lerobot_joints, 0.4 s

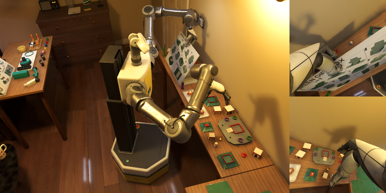R joints 79 65 -36 112 -106 102 -123, 555 -193 1075, 0 0 -100, 100 0 0, 104, tips 9 -10 133, 25 112 135, 7 113 135, -11 113 131. L joints 57 123 -56 109 -67 81 -151, 359 497 1014, -45 -20 -87, -80 -34 50, 1, tips 17 -41 135, 25 -58 136, 6 -57 136, -11 -58 132. Torso joints 585. Base. Camera 404 -1174 1995, -19 71 -68, 98 19 -8
{"right_j1.pos": 78.5, "right_j2.pos": 64.8, "right_j3.pos": -35.5, "right_j4.pos": 111.7, "right_j5.pos": -105.8, "right_j6.pos": 102.3, "right_j7.pos": -123.1, "right_grip.pos": 100, "right_thumb_x.pos": 8.8, "right_thumb_y.pos": -9.9, "right_thumb_z.pos": 133.1, "right_index_x.pos": 24.9, "right_index_y.pos": 112.2, "right_index_z.pos": 134.9, "right_middle_x.pos": 6.5, "right_middle_y.pos": 112.7, "right_middle_z.pos": 135.4, "right_ring_x.pos": -11.4, "right_ring_y.pos": 113.1, "right_ring_z.pos": 131.4, "left_j1.pos": 57.5, "left_j2.pos": 123.3, "left_j3.pos": -56.3, "left_j4.pos": 108.7, "left_j5.pos": -67.4, "left_j6.pos": 81.2, "left_j7.pos": -151.5, "left_grip.pos": 1, "left_thumb_x.pos": 16.9, "left_thumb_y.pos": -40.9, "left_thumb_z.pos": 135.0, "left_index_x.pos": 25.3, "left_index_y.pos": -58.1, "left_index_z.pos": 135.7, "left_middle_x.pos": 6.4, "left_middle_y.pos": -57.5, "left_middle_z.pos": 136.5, "left_ring_x.pos": -11.0, "left_ring_y.pos": -58.2, "left_ring_z.pos": 131.6, "t1.pos": 584.9, "forward.pos": 0.0, "left.pos": 0.0, "turn_left.pos": 0.0}

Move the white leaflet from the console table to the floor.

{"right_j1.pos": 78.5, "right_j2.pos": 64.9, "right_j3.pos": -35.5, "right_j4.pos": 111.8, "right_j5.pos": -105.7, "right_j6.pos": 102.3, "right_j7.pos": -123.0, "right_grip.pos": 100, "right_thumb_x.pos": 8.8, "right_thumb_y.pos": -9.9, "right_thumb_z.pos": 133.1, "right_index_x.pos": 24.9, "right_index_y.pos": 112.2, "right_index_z.pos": 134.9, "right_middle_x.pos": 6.5, "right_middle_y.pos": 112.7, "right_middle_z.pos": 135.4, "right_ring_x.pos": -11.4, "right_ring_y.pos": 113.0, "right_ring_z.pos": 131.4, "left_j1.pos": 58.2, "left_j2.pos": 124.6, "left_j3.pos": -55.1, "left_j4.pos": 109.2, "left_j5.pos": -66.3, "left_j6.pos": 83.0, "left_j7.pos": -151.5, "left_grip.pos": 0, "left_thumb_x.pos": 22.2, "left_thumb_y.pos": -81.2, "left_thumb_z.pos": 112.1, "left_index_x.pos": 20.4, "left_index_y.pos": -37.0, "left_index_z.pos": 124.6, "left_middle_x.pos": 5.7, "left_middle_y.pos": -45.1, "left_middle_z.pos": 128.7, "left_ring_x.pos": -11.1, "left_ring_y.pos": -48.7, "left_ring_z.pos": 128.5, "t1.pos": 584.9, "forward.pos": 0.0, "left.pos": 0.0, "turn_left.pos": 0.0}
